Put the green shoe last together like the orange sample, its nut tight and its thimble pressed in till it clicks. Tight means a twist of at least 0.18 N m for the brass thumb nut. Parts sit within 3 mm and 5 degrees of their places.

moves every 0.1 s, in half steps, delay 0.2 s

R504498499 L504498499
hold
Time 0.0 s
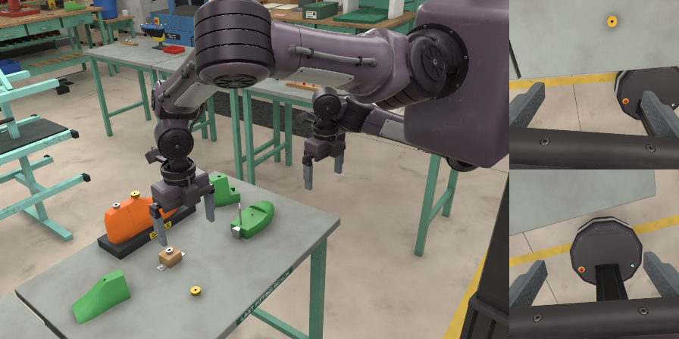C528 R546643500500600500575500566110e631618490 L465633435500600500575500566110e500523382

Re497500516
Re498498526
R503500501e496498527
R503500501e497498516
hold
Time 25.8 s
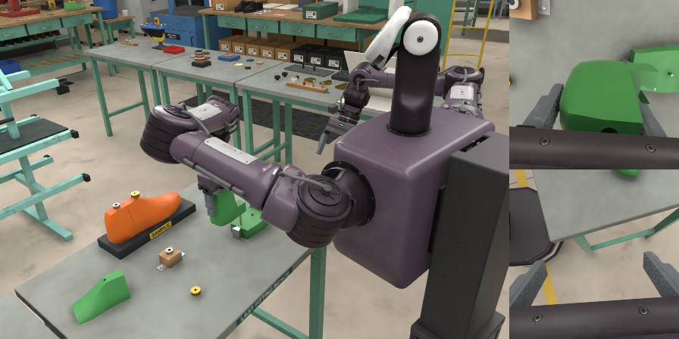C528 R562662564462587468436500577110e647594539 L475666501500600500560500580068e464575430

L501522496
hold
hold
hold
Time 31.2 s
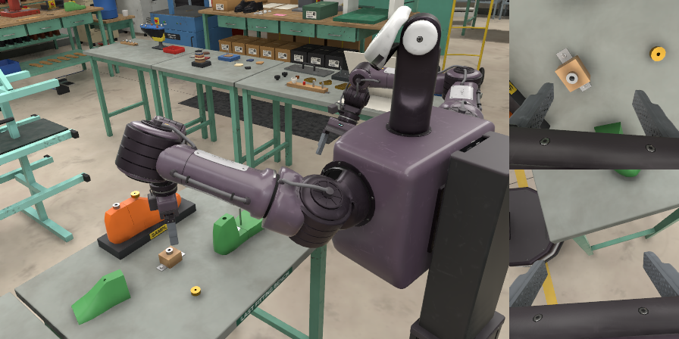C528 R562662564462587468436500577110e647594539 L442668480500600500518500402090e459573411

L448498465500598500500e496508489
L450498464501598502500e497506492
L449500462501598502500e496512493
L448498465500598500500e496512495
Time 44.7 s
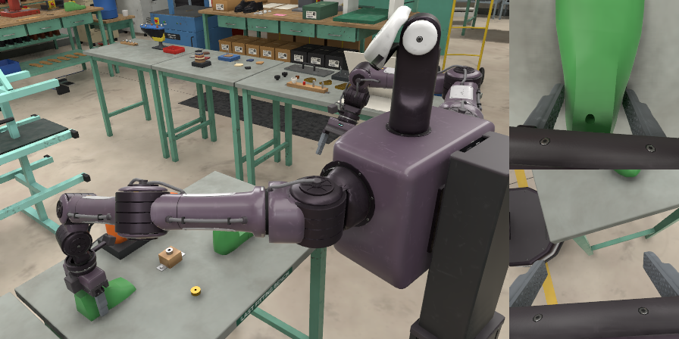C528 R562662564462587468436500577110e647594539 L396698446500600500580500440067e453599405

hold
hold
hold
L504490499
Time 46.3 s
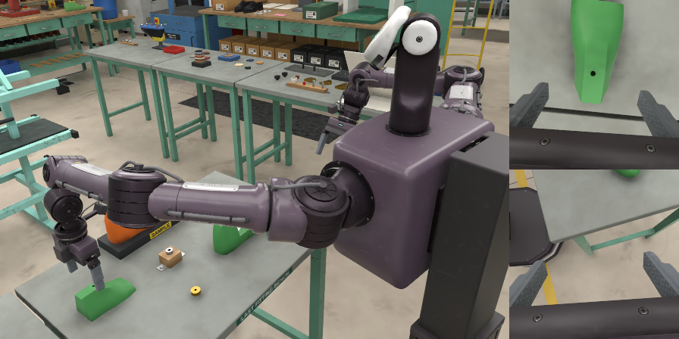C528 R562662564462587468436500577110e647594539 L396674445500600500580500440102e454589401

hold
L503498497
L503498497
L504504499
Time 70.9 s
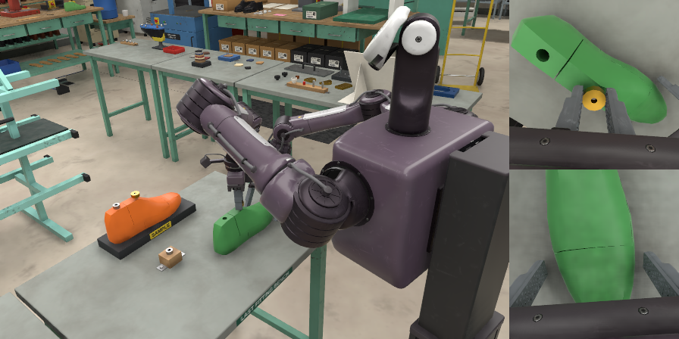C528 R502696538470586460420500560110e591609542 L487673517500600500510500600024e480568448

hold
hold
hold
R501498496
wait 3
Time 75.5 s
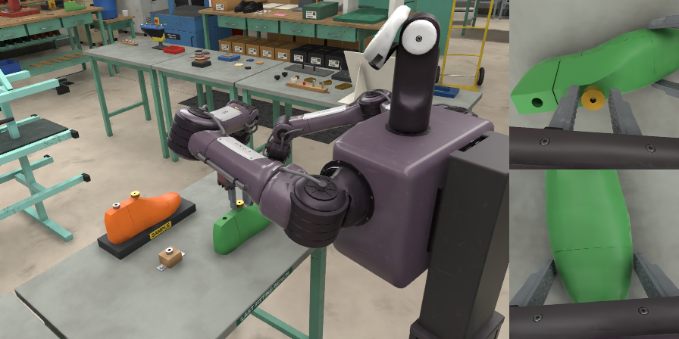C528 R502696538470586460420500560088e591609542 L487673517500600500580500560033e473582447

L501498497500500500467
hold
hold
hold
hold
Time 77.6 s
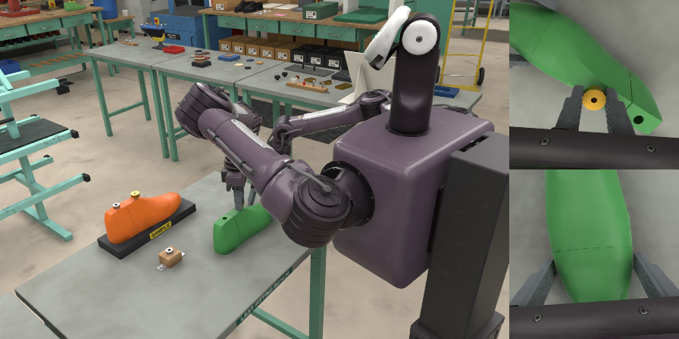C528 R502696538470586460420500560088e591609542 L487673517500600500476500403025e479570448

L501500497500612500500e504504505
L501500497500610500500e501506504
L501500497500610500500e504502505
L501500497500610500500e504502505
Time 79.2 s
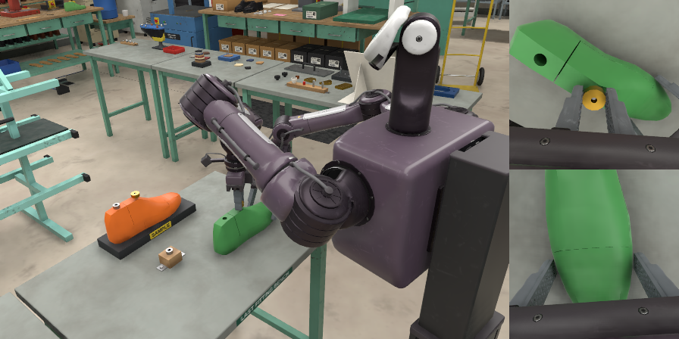C528 R502696538470586459420500560088e591609542 L487673517499600500514500599024e482566449

L503500497500500500509
hold
hold
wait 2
L499498498500492500500
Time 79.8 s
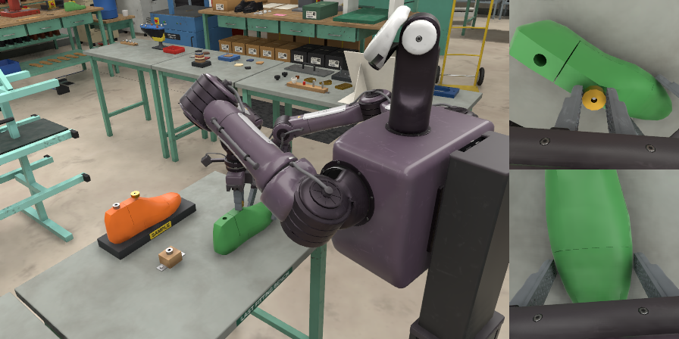C528 R502696538470586459420500560088e591609542 L487673517500600500514500599033e482566449

L499498498502452499500
L499498498502410499500
L499498496500392500500
L501498497500390500500
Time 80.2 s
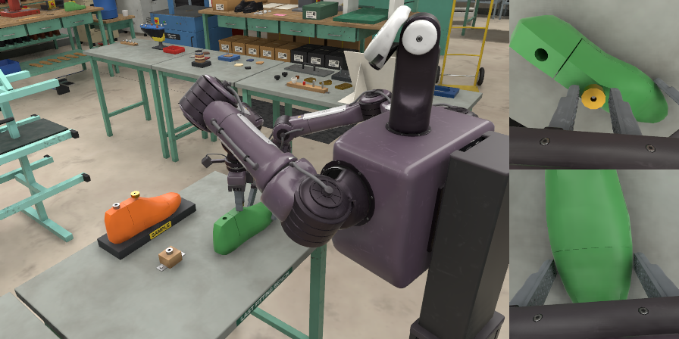C528 R502696538470586459420500560088e591609542 L488673517500600500507500600033e481567448

L501500497500390500500
L501500497500390500500
L501498496500390500500
L501498496502390499500
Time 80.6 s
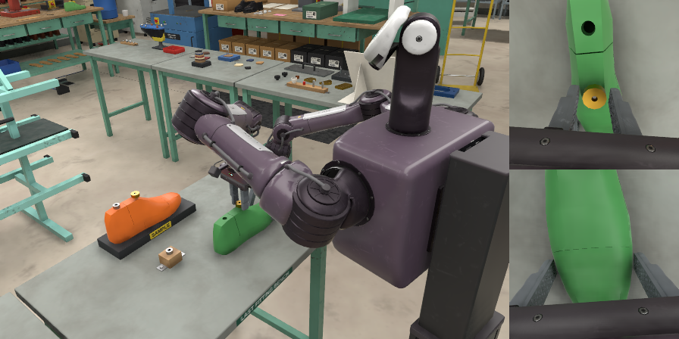C528 R502696538470586459420500560088e591609542 L488673517500600500425500566033e476574448

L499500498502390499500
L499500498500390500500e502510506
L501500497500390500500e507500508
L504496499500390500500e504502507
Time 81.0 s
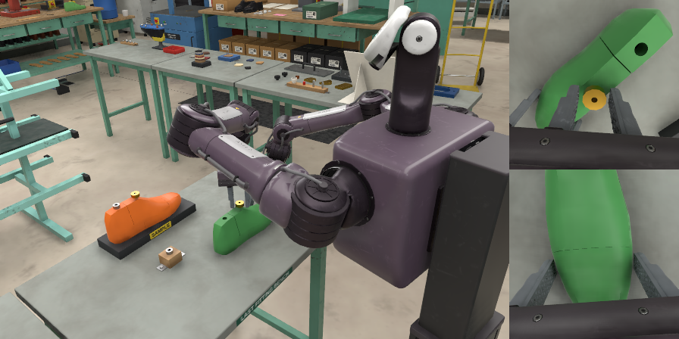C528 R502696538470586459420500560088e591609542 L487673517500600500401500488033e473581447

L501498497500390500500e504502507
L499500498500390500500e504504505
L501500497500390500500e504504505
L501498497500390500500e504504507
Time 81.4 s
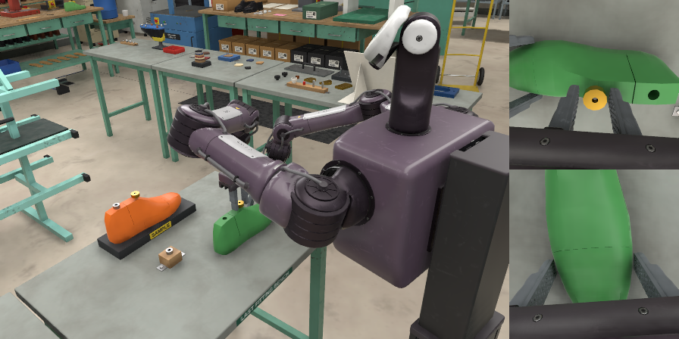C528 R502696538470586459420500560088e591609542 L487673517500600500443500418033e473580447

L501498497500390500500e504502505
L501498496500390500500e504502505
L501498496500390500500e501504504
L501498497500388500500e504502505
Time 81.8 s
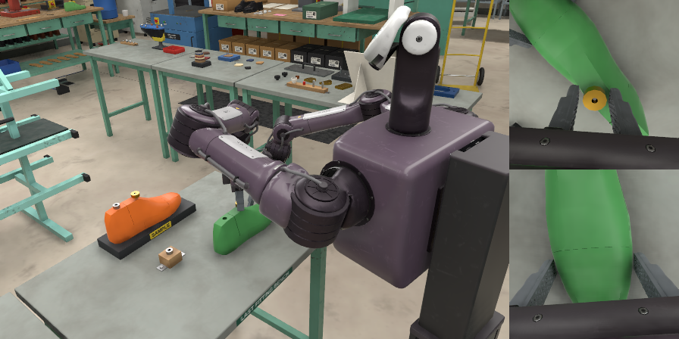C528 R502696538470586459420500560088e591609542 L487673517500600500513500401033e473580447

L501500497500388500500e504504505
L499498498500390500500e504504505
L499498498500390500500e504502505
L501498497500390500500e501506504
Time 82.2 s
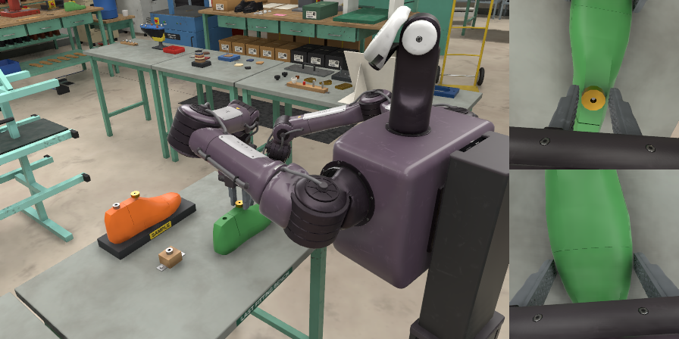C528 R502696538470586459420500560088e591609542 L488673517500600500583500445033e473580447

L501500497500390500500e499512503
L501500496500398500500e501504502
L501500496500436500500
L501498497
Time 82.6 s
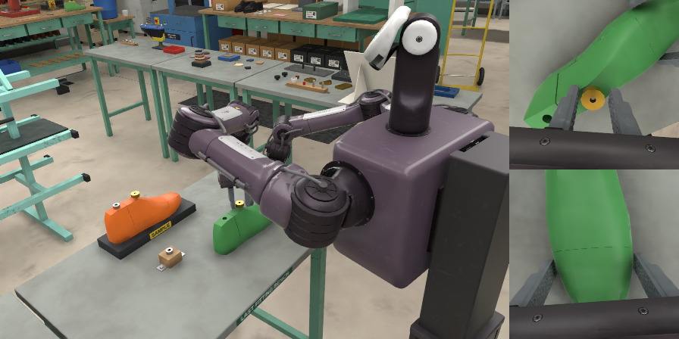C528 R502696538470586459420500560088e591609542 L488673517500600500597500525033e473581447

hold
L501498497500500500500
hold
L501498497502500499467
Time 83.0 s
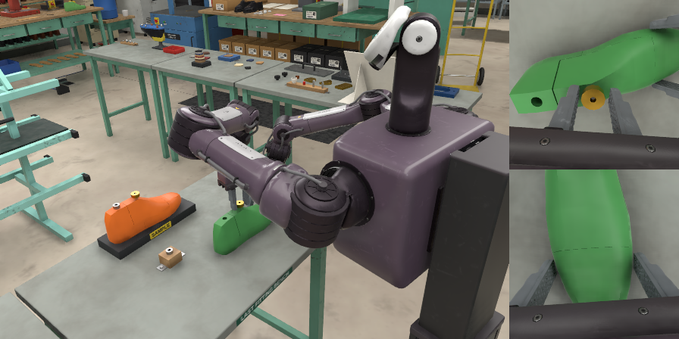C528 R502696538470586459420500560088e591609542 L488673517500600500580500560033e473581447

hold
L499500496500500500500
hold
hold
hold
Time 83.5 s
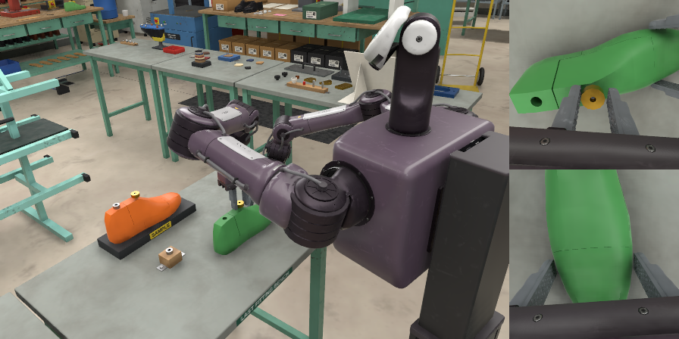C528 R502696538470586459420500560088e591609542 L488673517500600500580500560030e473581447

L501500497500508500500
L501500497500548500500e511486507
L501500497500588500500
L501500497500606500500
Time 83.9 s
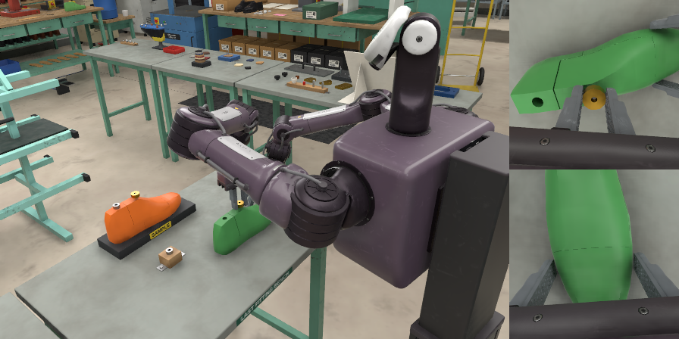C528 R502696538470586460420500560088e591609542 L487673517500600500581500559025e473581447

L501500497500610500500
L501500497500610500500e520474510
L502500499500610500500
L501500497500612500500
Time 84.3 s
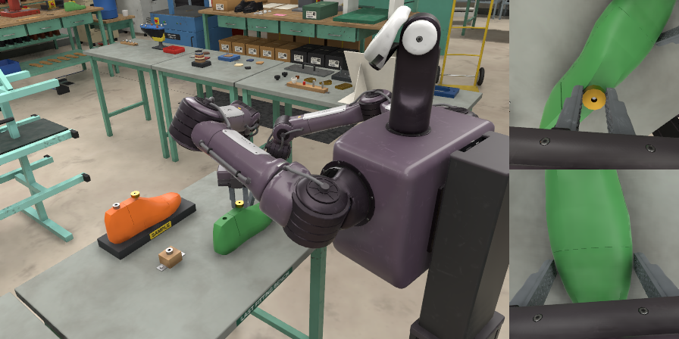C528 R502696538470586460420500560088e591609542 L487673517500600500599500488025e475576447

L501500497500612500500e513488506
L501500497500610500500e506500506
L501500497500610500500e504502505
L501500497500610500500e504502505
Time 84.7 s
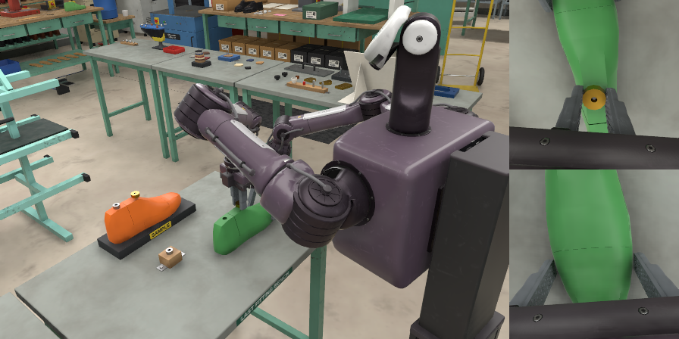C528 R502696538470586459420500560088e591609542 L487673517500600500556500417025e479570448

L501500497500610500500e501506504
L501500497500610500500e501506504
L501500497500610500500e501506504
L501500497500612500500e501504504
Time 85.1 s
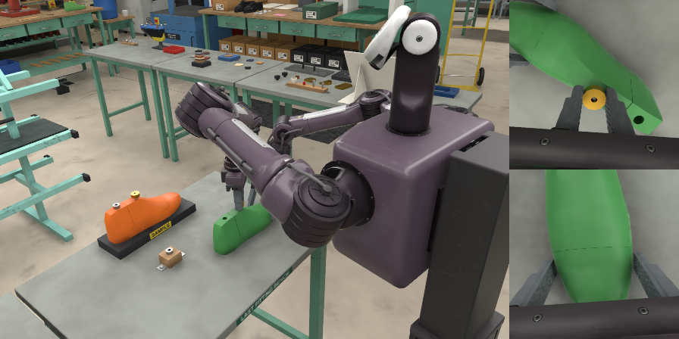C528 R502696538470586459420500560088e591609542 L487673517500600500476500403025e479570448

L501500497500610500500e499508504
L501500497500610500500e501506504
L501500497500610500500e504502505
L501500497500610500500e504502505
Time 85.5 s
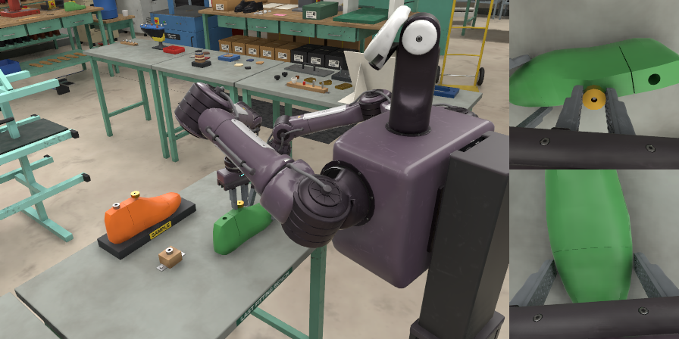C528 R502696538470586459420500560088e591609542 L487673517500600500411500454025e479570448

L501500497500612500500e502504506
L501500497500612500500e502508506
L501500497500610500500e502506506
L501500497500610500500e502506506
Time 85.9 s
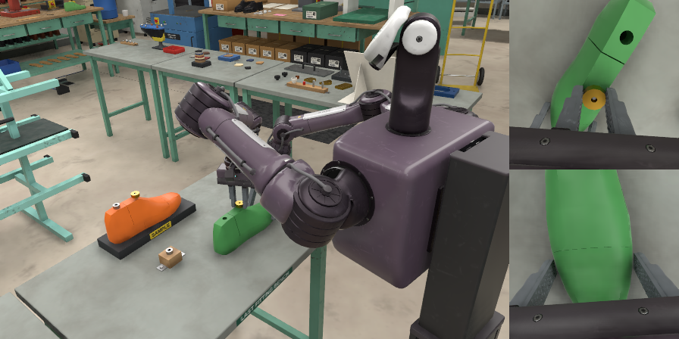C528 R502696538470586459420500560088e591609542 L487673517500600500403500526025e479570448

L501500497500610500500e502506506
L501500497500610500500
L501500497500602500500e513490508
L501500497500564500500
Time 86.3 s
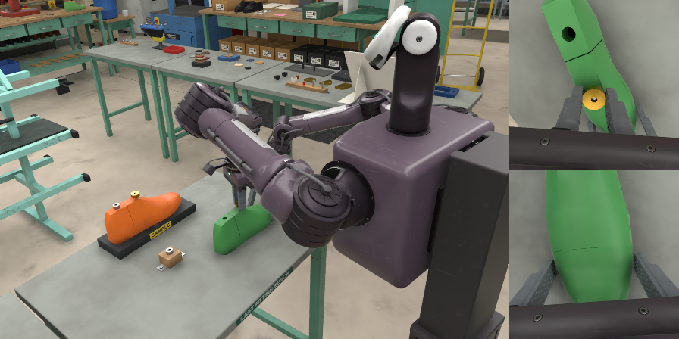C528 R502696538470586459420500560088e591609542 L487673517500600500465500594025e479570448

hold
L501500497500504500500
hold
hold
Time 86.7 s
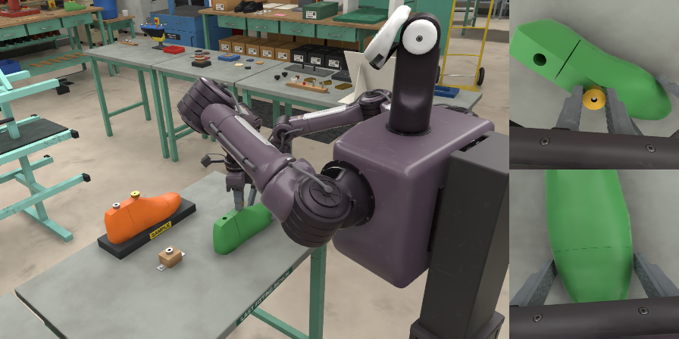C528 R502696538470586459420500560088e591609542 L487673517500600500513500599025e480568448

L501500497500500500514
L501500497500500500508
hold
hold
L499498498500492500500
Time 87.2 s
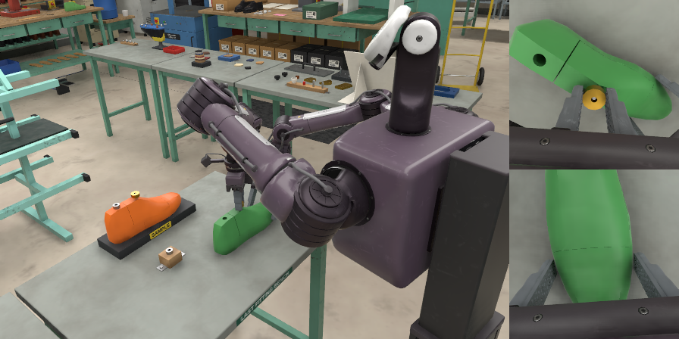C528 R502696538470586459420500560088e591609542 L487673517500600500514500599025e480568448

L499498498500452500500
L499498498500410500500
L501500497500392500500
L501500496500390500500
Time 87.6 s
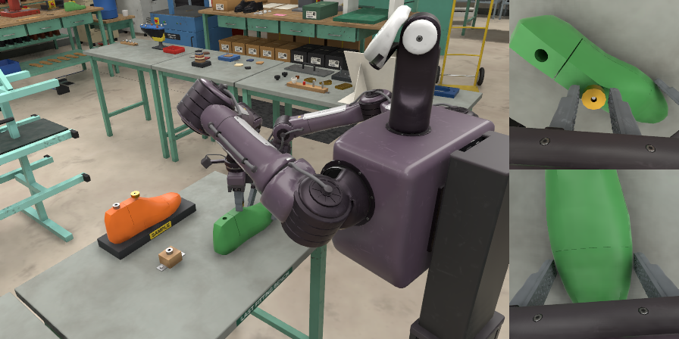C528 R502696538470586459420500560088e591609542 L487673517500600500507500600033e480569448

L501498496500390500500
L499498498500390500500
L501500497500390500500
L501500497501390502500
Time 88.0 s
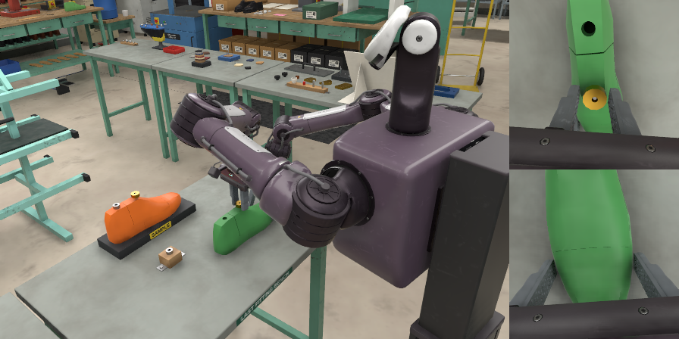C528 R502696538470586459420500560088e591609542 L487673517500600500425500566033e475576448

L501498497501390502500e501508504
L501498497500390500500e503502503
L501498497500390500500e503502503
L499500496500390500500e504500505
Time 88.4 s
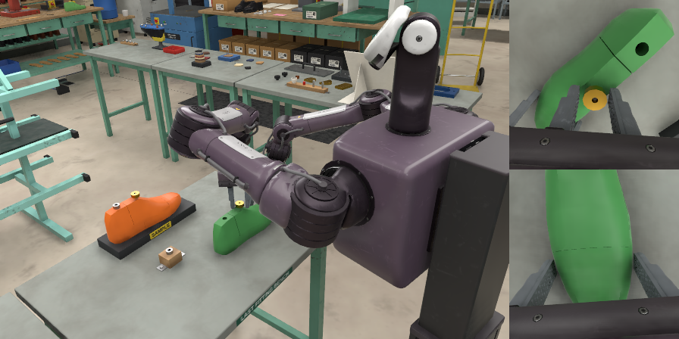C528 R502696538470586459420500560088e591609542 L487673517500600500401500488033e473580447

L501498497500390500500e501504504
L501498497500390500500e504502505
L501500497500390500500e503502503
L501498497500390500500e503502503
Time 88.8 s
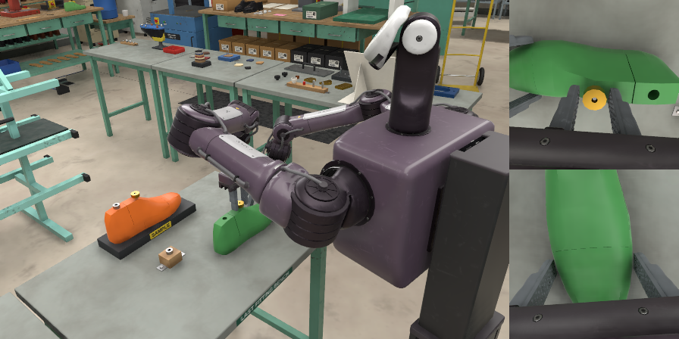C528 R502696538470586460420500560088e591609542 L487673517500600500435500424033e473580447

L501500497500388500500e501506504
L499498498500388500500e501506504
L499498498500390500500e503500503
L501498497500390500500e504504505
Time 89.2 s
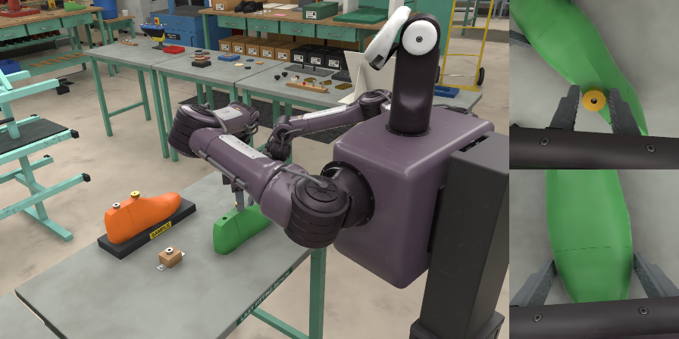C528 R502696538470586459420500560088e591609542 L488673517500600500514500401033e473580447

L501500497500390500500e504502505
L501500496500390500500e504502507
L501498497500390500500e504502505
L501500497500390500500e504504505
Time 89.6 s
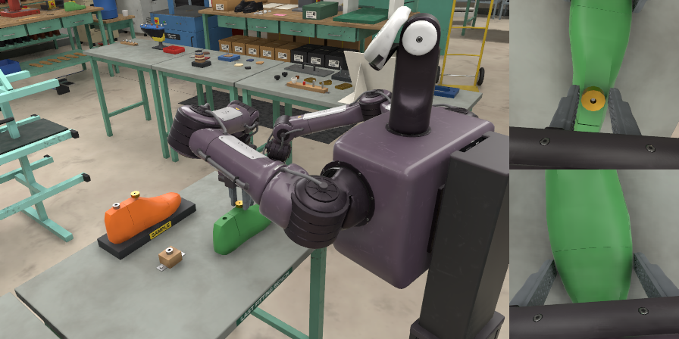C528 R502696538470586459420500560088e591609542 L488673517500600500583500445033e473580447

L499498498500390500500e501506504
L499498496500398500500
L501500496500436500500
L501500496500478500500
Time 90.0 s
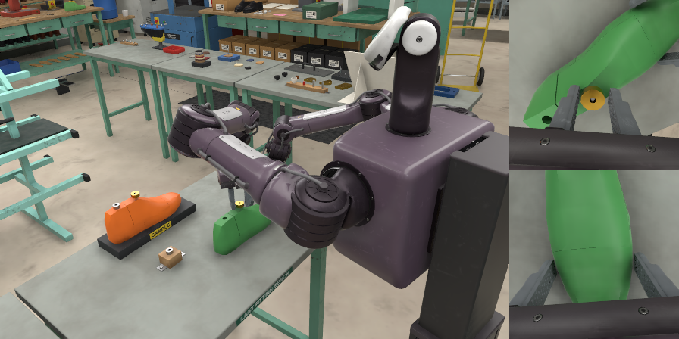C528 R502696538470586459420500560088e591609542 L487673517500600500594500535033e473581447

hold
hold
L501498497500500500467
hold
hold
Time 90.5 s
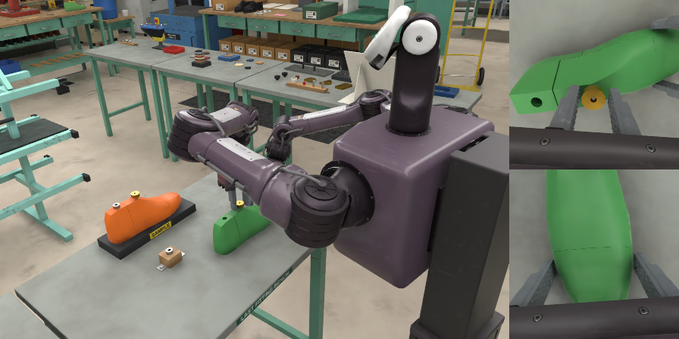C528 R502696538470586459420500560088e591609542 L487673517500600500580500560033e472583447

hold
hold
hold
L502500499502508499500
L502500499502548499500e508488504
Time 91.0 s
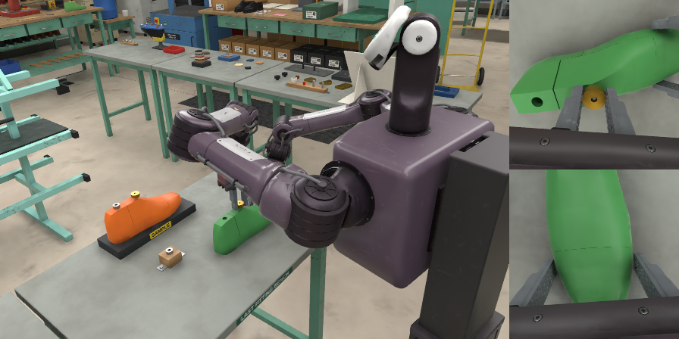C528 R502696538470586460420500560088e591609542 L487673517500600500580500561025e473583447

L502500499500590500500
L502500499500606500500
L502500499500610500500e515476507
L502500499500612500500
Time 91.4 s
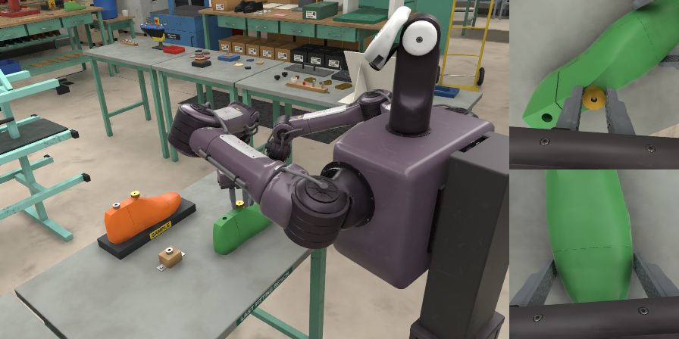C528 R502696538470586460420500560088e591609542 L487673517500600500598500519025e474580447

L502500499500610500500
L502500499500610500500e522472507
L502500499500610500500
L502500499500612500500e513490506
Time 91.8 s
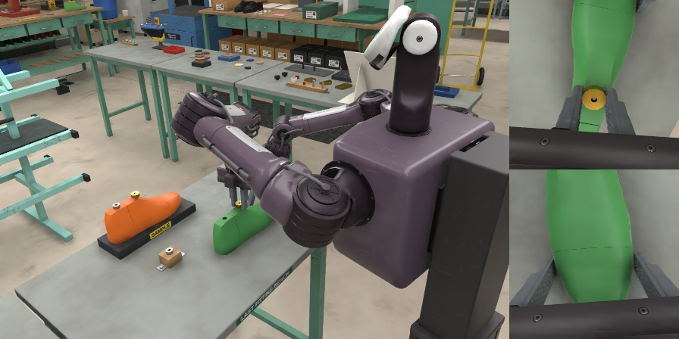C528 R502696538470586460420500560088e591609542 L487673517500600500580500440025e476574448

L502500499500612500500e501504504
L502500499500610500500e501504504
L503500497502610499500e501504504
L503500497500610500500e501504502
